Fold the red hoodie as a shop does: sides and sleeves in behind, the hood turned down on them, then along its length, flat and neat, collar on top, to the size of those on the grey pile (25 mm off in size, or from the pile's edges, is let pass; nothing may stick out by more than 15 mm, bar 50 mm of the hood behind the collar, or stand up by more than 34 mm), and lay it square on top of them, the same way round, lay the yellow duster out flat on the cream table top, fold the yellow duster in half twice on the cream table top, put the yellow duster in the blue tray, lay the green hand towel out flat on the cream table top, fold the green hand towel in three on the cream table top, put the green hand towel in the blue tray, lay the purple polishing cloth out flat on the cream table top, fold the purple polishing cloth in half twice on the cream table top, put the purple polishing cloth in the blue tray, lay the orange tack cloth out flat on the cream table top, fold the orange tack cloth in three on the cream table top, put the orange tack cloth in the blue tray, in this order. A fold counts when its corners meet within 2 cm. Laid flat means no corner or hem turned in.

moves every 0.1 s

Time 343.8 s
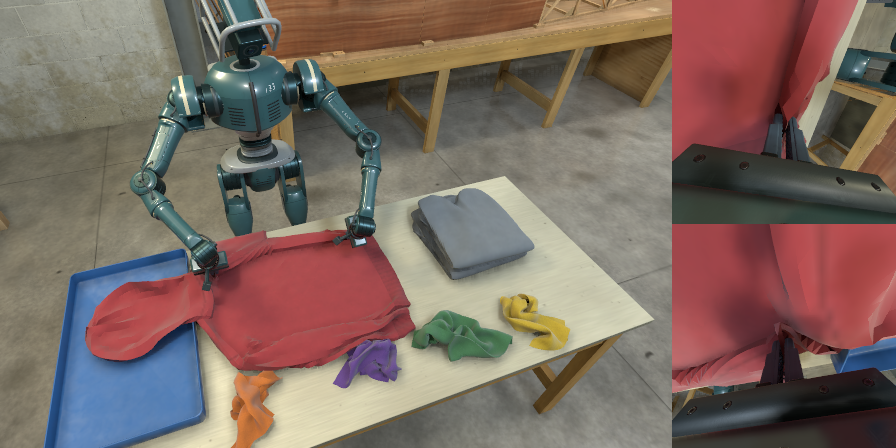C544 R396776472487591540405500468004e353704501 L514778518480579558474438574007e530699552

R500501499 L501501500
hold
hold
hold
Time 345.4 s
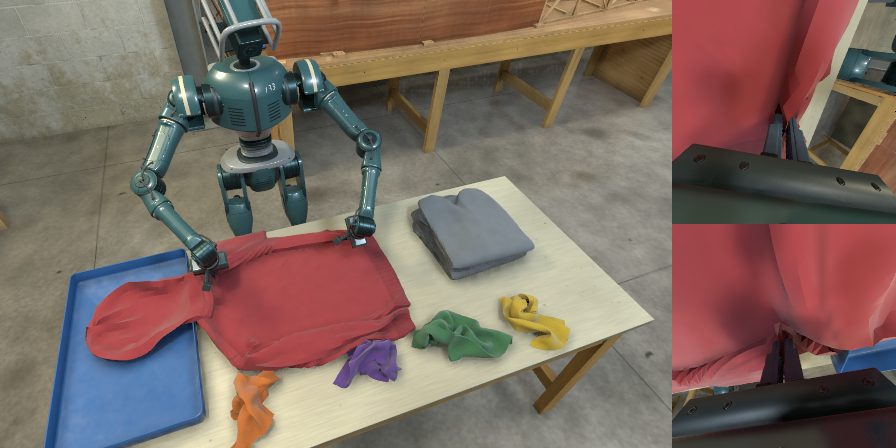C544 R397776472487591540405500468004e353704501 L514778518480579558474438575007e530699552

hold
hold
hold
hold
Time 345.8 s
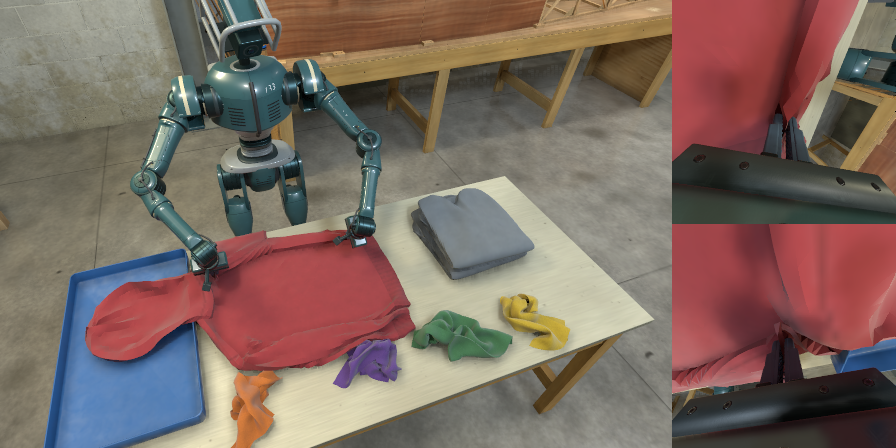C544 R397776472487591540405500468004e353704501 L514778518480579558474438575007e530699552

hold
hold
L500500500500500500528
hold
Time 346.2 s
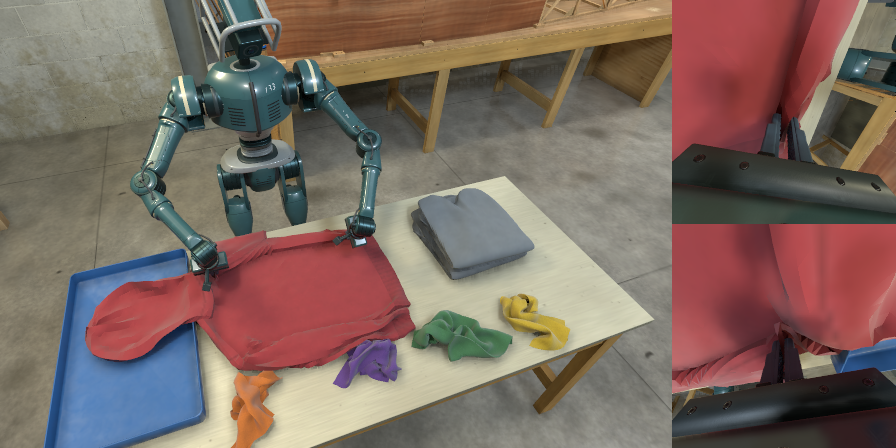C544 R397776472487591540405500468004e353704501 L514778518480579558474439575016e530699552

hold
hold
hold
hold
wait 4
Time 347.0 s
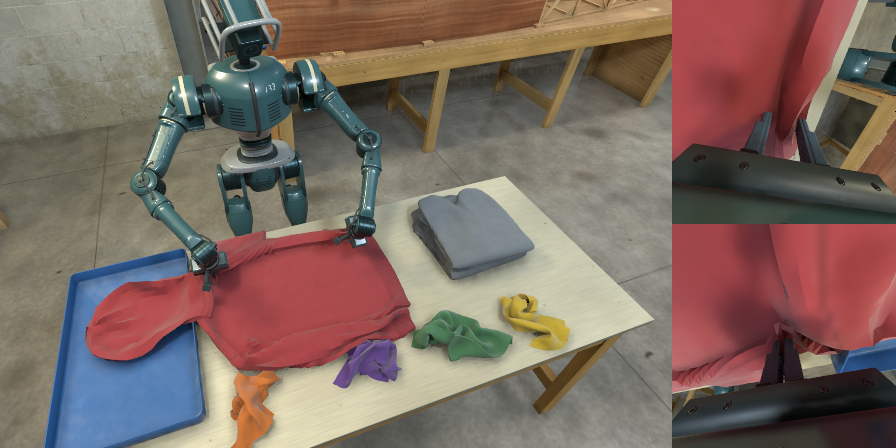C544 R397776472486591540405500468004e353704501 L514778518480579558474438575035e530699552

L501498499
L503489492
L505478483
L506471480
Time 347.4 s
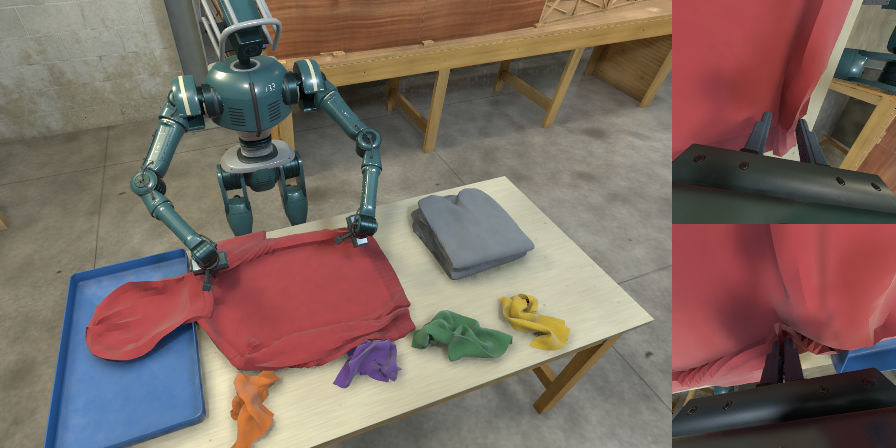C544 R397776472486591540405500468004e353704501 L515773514480579558474439575035e529697550

L507472482500500500525
R500500500498500499500 L505477494495501498500
R500500499495500498500 L501483508490501496500
R500499499493500497500 L500484515487500496500
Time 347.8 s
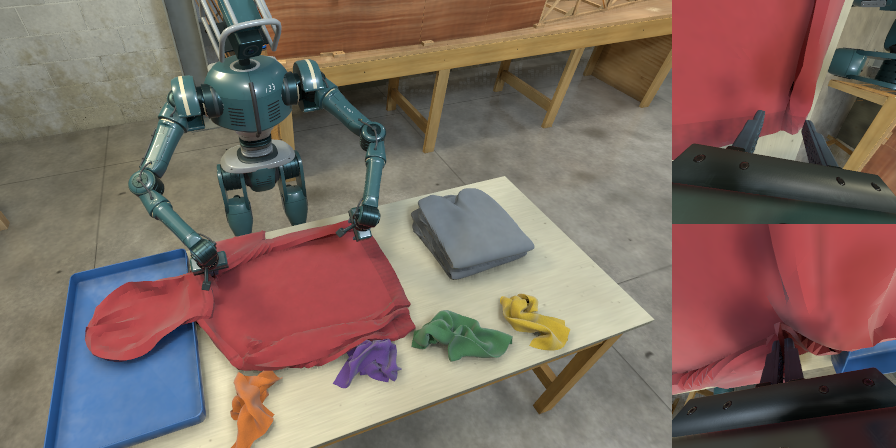C544 R396776471487592538405500468004e351704501 L517764511483582554474443578053e535690553

R500500499492500497500 L498482517486500496500
R500501499492500497500 L498481518485500495500
R499500498491500497500 L499479520484500495500
R500500498491500497500 L499478520483500495500
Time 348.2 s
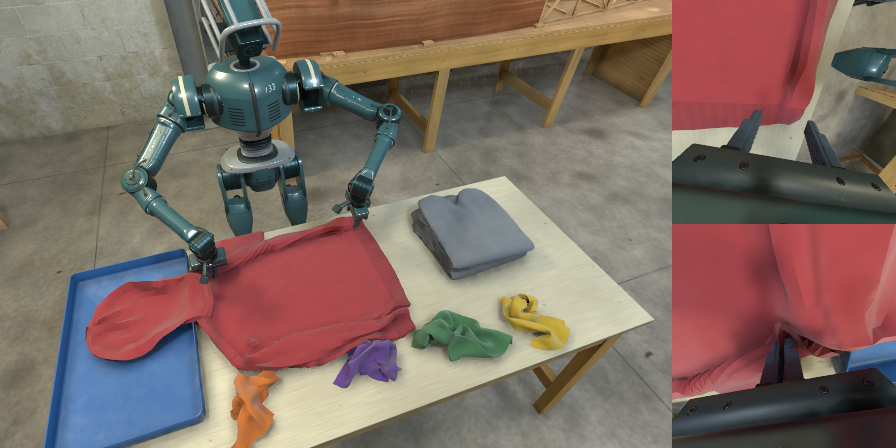C544 R396776471492597524405500468004e344703503 L517754520491595531470468590060e549682570

R500500499492500497500 L498479519484500495500e519483538
R500500499492500497500 L498480518485500496500
R500500498491500497500 L498478518484500495500
R500500498492500498500 L498475518485500497500
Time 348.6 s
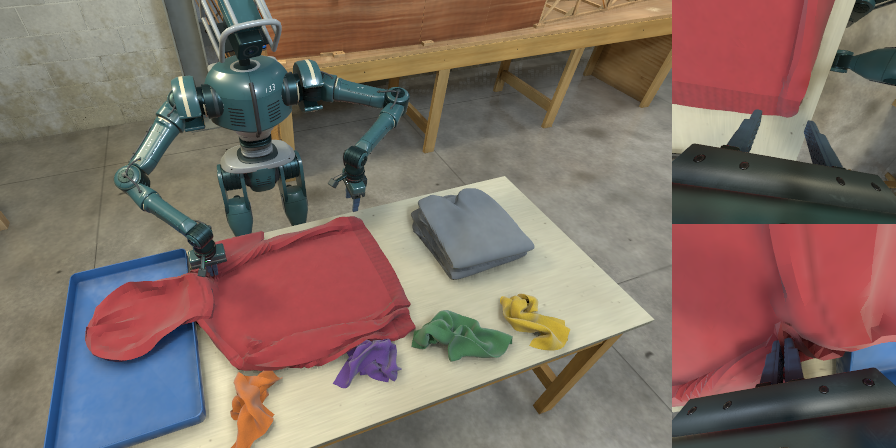C544 R397776470497599511405501468004e339703506 L516745528499600506468494595060e556676588

L496469515489500501500
R500500500 L494464511492500504500
L494462509494500505500
L495461510494501505500
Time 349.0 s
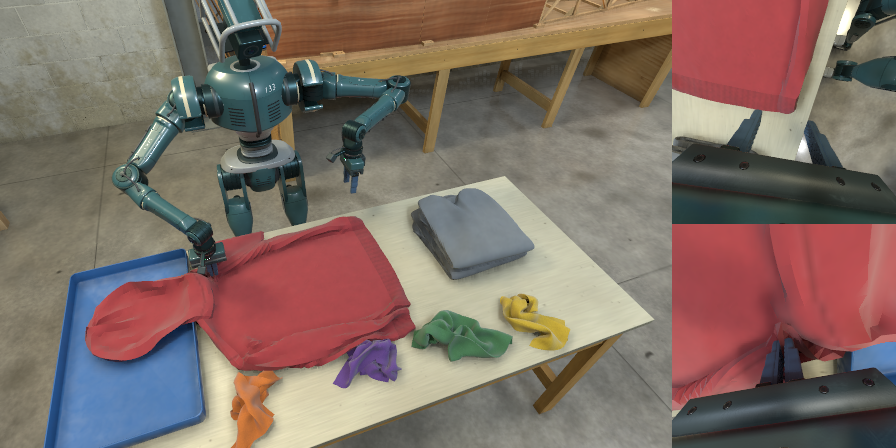C544 R397776470498600508405500468004e337702506 L514729534495599491467507594060e558671602

L494460512493501505500
L494461512493500505500
L494460510493500505500
L494459510493500505500
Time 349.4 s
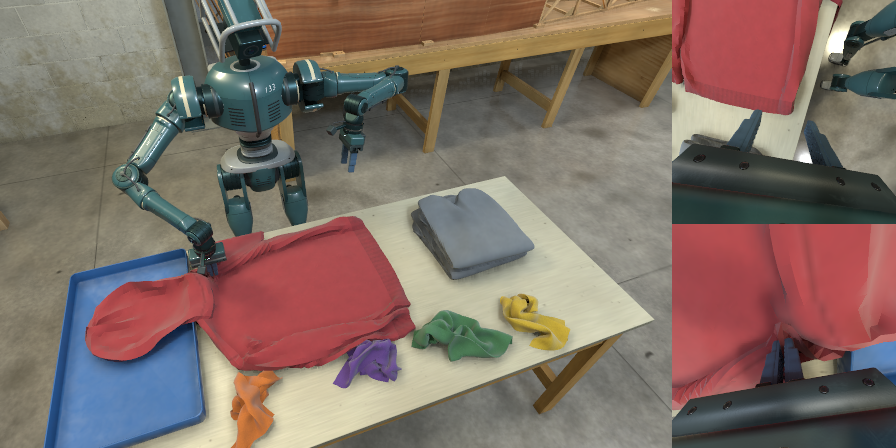C544 R397776470498600508405500468004e337702506 L511711539488597479467516593060e557668613

L495460511493500505500
L496466509494500504500
L497483505497500502500
L499496501
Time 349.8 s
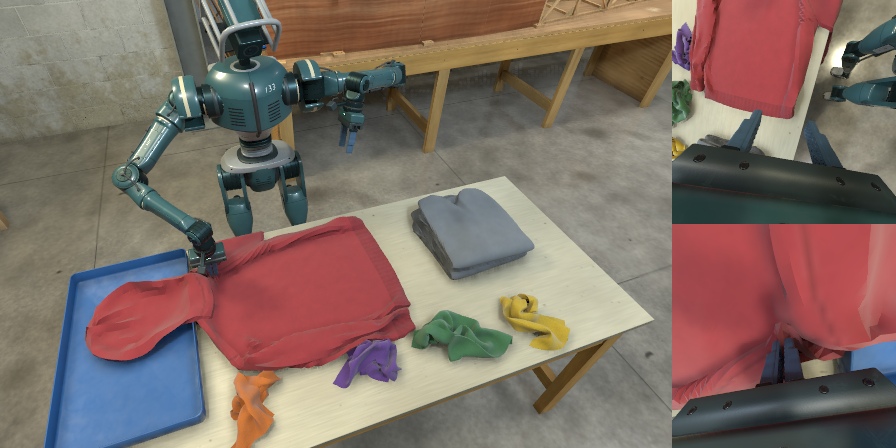C544 R397776470498600508405500468004e337702506 L509697542483594470466523591060e556667620

hold
hold
hold
R501500499 B499499500
R503500499e502497498 B498498500
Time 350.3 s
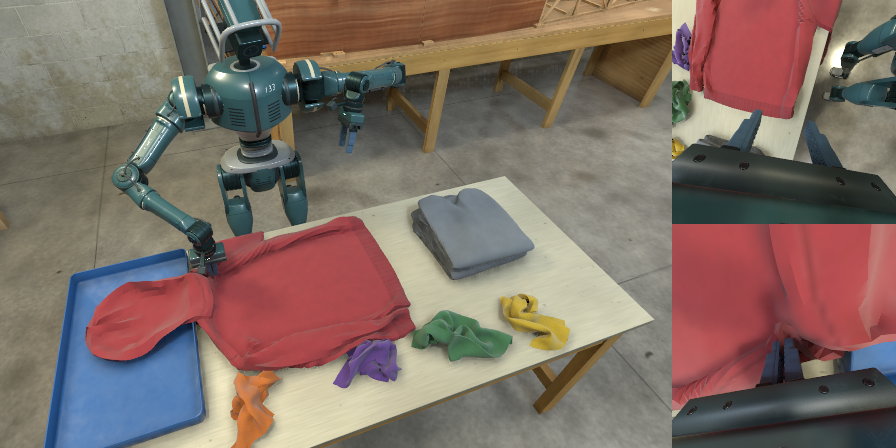C544 R397776470498600508405500468004e337703506 L509697542483594471466522591060e556667620

R504500499 B498496500
R506500498 B497495500
R507500497 B496494500
R508500497 B495493500
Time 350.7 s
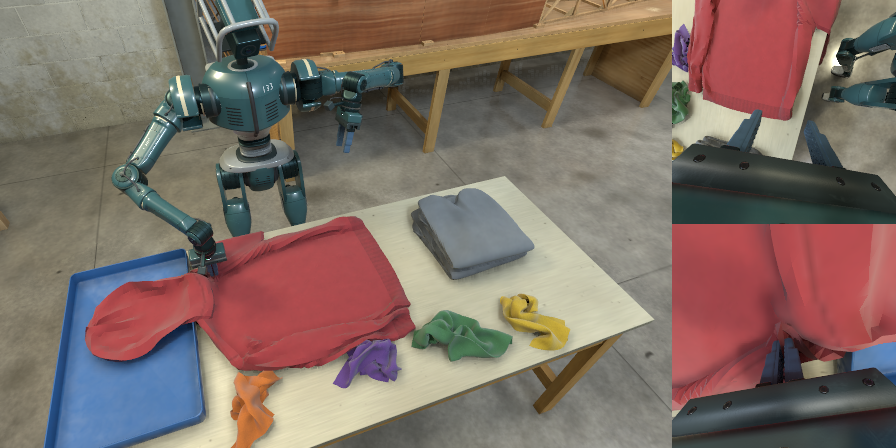C544 R397776470497600508405500468004e337702505 L507697543483594471466522591060e554667621

R510500497 B494492500
R511500496 B493491500
R511500496 B493490500
R512500496 B493489500
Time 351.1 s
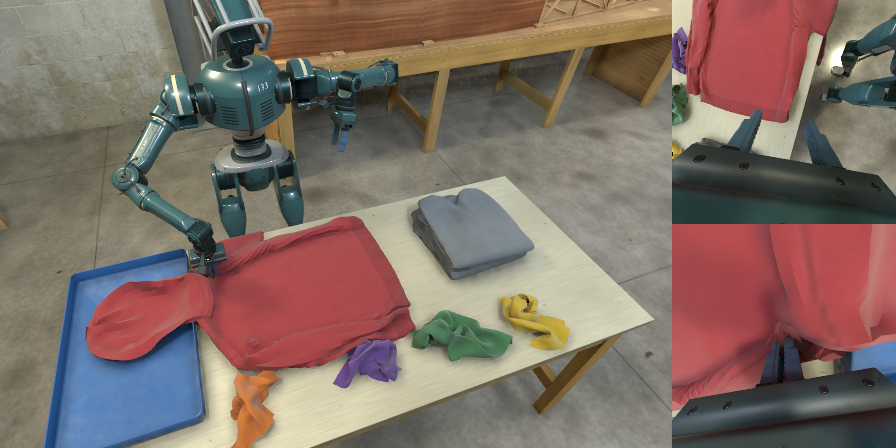C544 R397776470497600508405500468004e337703505 L502697545483594471466522591060e549667622

R514500495 B492489500
R514500495 B491488500
R515499495 B491488500
R516500495 B491487500
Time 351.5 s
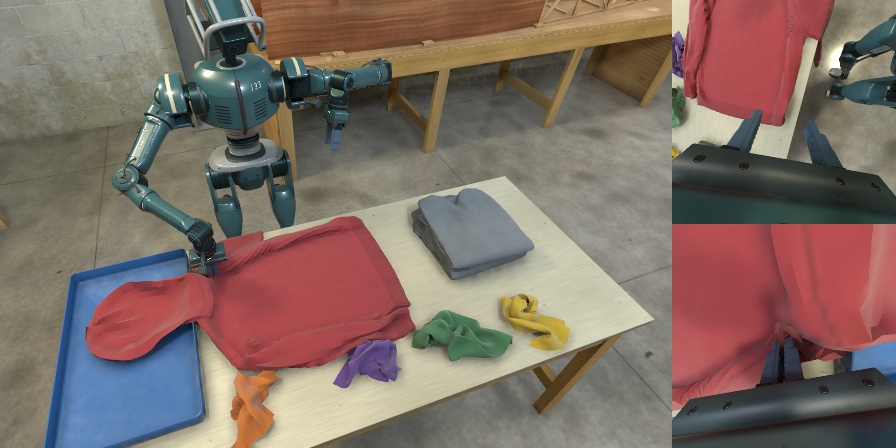C544 R397776470497600508405500468004e337704505 L497697546483594471466522591060e543667624

R515500495 B491487500
R515500495 B491487500
R515500495 B491487500
R516500495 B490487500
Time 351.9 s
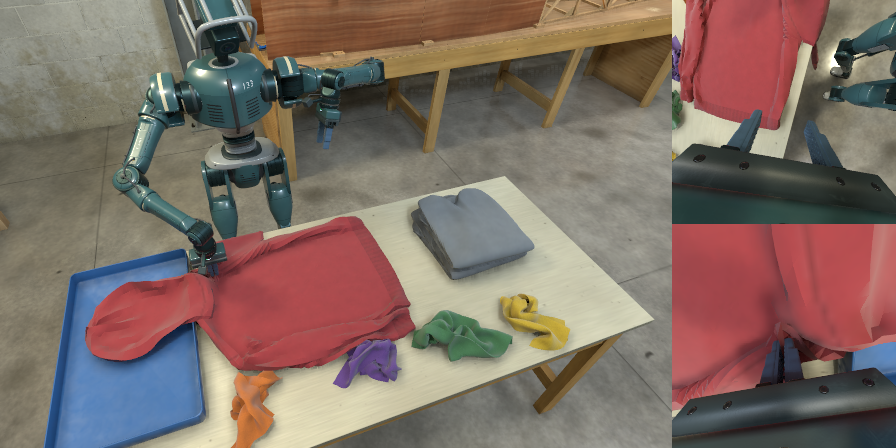C544 R397776470497600508405500468004e337704506 L489697549483594471466522591060e536667626

R515500495 B491487500
R514500496 B491488500
R514500495 B492488500
R514500496 B492489500
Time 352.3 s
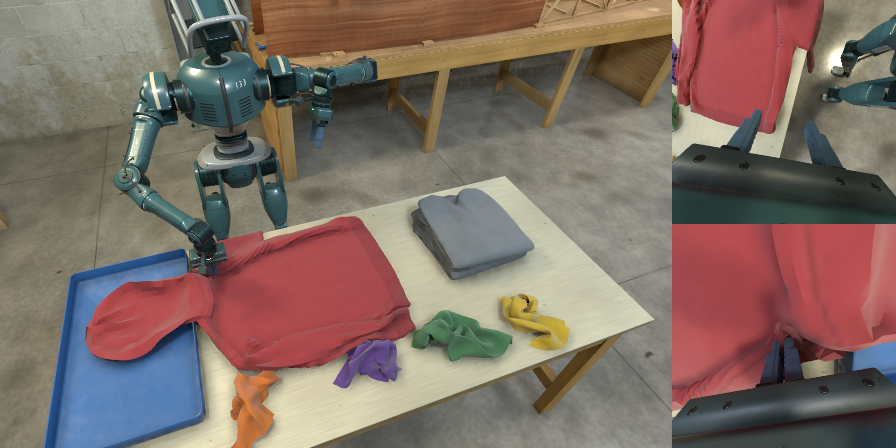C544 R397776470497600508405500468004e338705507 L483697550483594471466522591060e529667628

R512500496 B493490500
R511500496 B493490500
R510500497 B494491500
R508500497 B494492500
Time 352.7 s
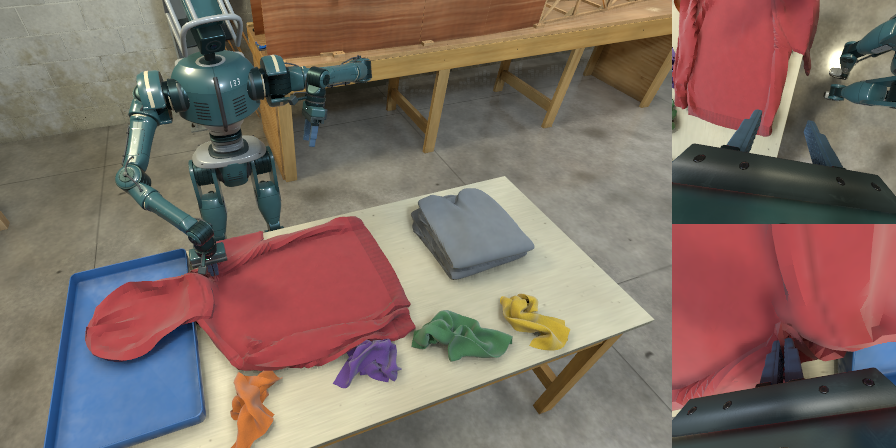C544 R397776470497600508405500468004e339704508 L477697552483594471466522591060e524667630

R508500497 B495493500
R507500498 B496495500
R505500498 B497496500
R503500498 B498497500
